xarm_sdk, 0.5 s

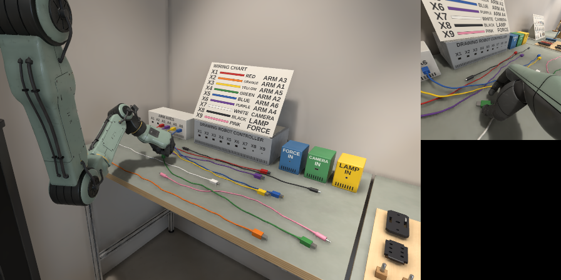R 355 444 35, 16 48 -86, 94 -33 0, 16, tips 20 31 149, 20 81 150, 8 51 89, -13 48 79. Base. Camera 278 -614 493, 24 90 -36, 97 -24 4
arm.set_servo_cartesian([355.2, 444.4, 34.6, -179.7, -30.3, 70.5])
arm.set_gripper_position(115)
arm.move_thumb(19.5, 31.4, 148.9)
arm.move_index(20.2, 80.8, 149.7)
arm.move_middle(8.0, 51.4, 88.6)
arm.move_ring(-13.2, 48.3, 79.5)
base.move(0.0, 0.0, 0.0)

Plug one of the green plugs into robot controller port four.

arm.set_servo_cartesian([343.4, 412.2, 50.6, -179.7, -30.2, 70.5])
arm.set_gripper_position(114)
arm.move_thumb(19.4, 31.6, 148.9)
arm.move_index(20.3, 79.7, 149.6)
arm.move_middle(8.0, 52.1, 89.3)
arm.move_ring(-13.2, 48.3, 79.6)
base.move(-0.3, 0.0, 0.0)
